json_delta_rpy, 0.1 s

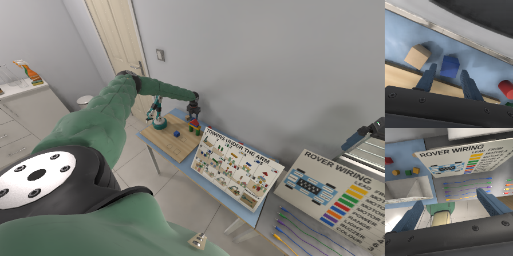R 643 -302 1157, 0 0 -100, 0 -100 0, 110. L 880 524 769, 0 0 -100, 7 -100 0, 50. Base. Head 33 44. Camera 133 45 1513, 60 39 -70, 55 -84 0

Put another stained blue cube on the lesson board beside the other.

{"right": {"position": {"x": 0.4, "y": 0.2, "z": -0.2}}, "left": {"position": {"x": 0.0, "y": 0.0, "z": -8.4}}}
